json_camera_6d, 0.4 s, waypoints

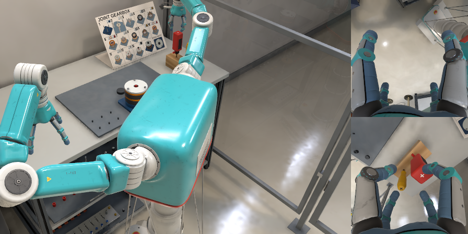R 8 -487 1873, -7 77 64, 74 -39 55, 62, tips 0 -38 123, 38 0 123, 0 38 123, -37 0 123. L -397 55 1058, -6 77 64, 33 -59 74, 126, tips 0 73 123, 73 0 123, 0 -73 123, -73 0 123. Base. Camera 1947, 6 -77 -64
{"right": {"position": [0.008, -0.487, 1.873], "rotation": [-0.668, -0.510, 0.542, 0.741, -0.388, 0.548], "gripper": 0.062, "thumb": [0.000, -0.038, 0.123], "index": [0.038, 0.000, 0.123], "middle": [0.000, 0.038, 0.123], "ring": [-0.037, 0.000, 0.123]}, "left": {"position": [-0.397, 0.055, 1.058], "rotation": [-0.943, -0.255, 0.214, 0.327, -0.591, 0.738], "gripper": 0.126, "thumb": [0.000, 0.073, 0.123], "index": [0.073, 0.000, 0.123], "middle": [0.000, -0.073, 0.123], "ring": [-0.073, 0.000, 0.123]}, "base": [0.000, 0.000, 0.000]}

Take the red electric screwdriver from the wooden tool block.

{"right": {"position": [0.017, -0.494, 1.906], "rotation": [-0.677, -0.504, 0.536, 0.733, -0.401, 0.549], "gripper": 0.062, "thumb": [0.000, -0.037, 0.123], "index": [0.038, 0.000, 0.123], "middle": [0.000, 0.037, 0.123], "ring": [-0.037, 0.000, 0.123]}, "left": {"position": [-0.397, 0.056, 1.058], "rotation": [-0.943, -0.255, 0.214, 0.327, -0.590, 0.738], "gripper": 0.126, "thumb": [0.000, 0.073, 0.123], "index": [0.073, 0.000, 0.123], "middle": [0.000, -0.073, 0.123], "ring": [-0.073, 0.000, 0.123]}, "base": [0.000, 0.000, 0.000]}
